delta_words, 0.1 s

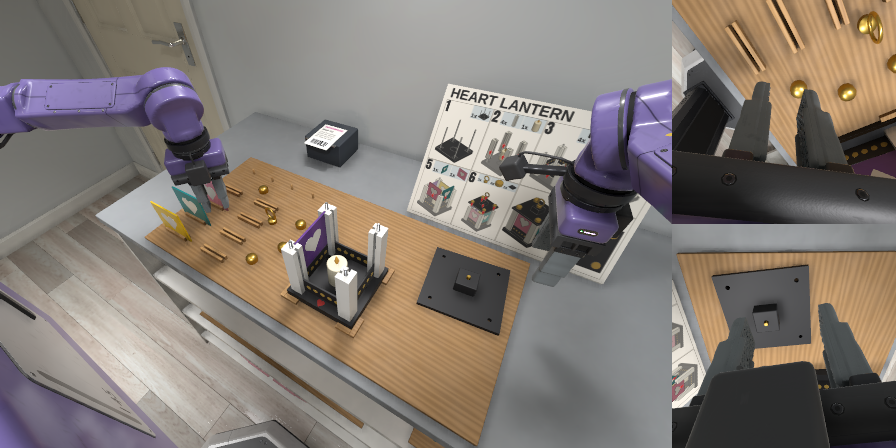R 283 389 284, 0 100 0, -38 0 -92, 55. L -261 426 475, 1 100 0, 95 -1 30, 24. Base. Camera 580, -4 73 69, 100 5 0

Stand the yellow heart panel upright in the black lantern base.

R right 0 L left 64 down 11 away 21 ccw 16 B500500500
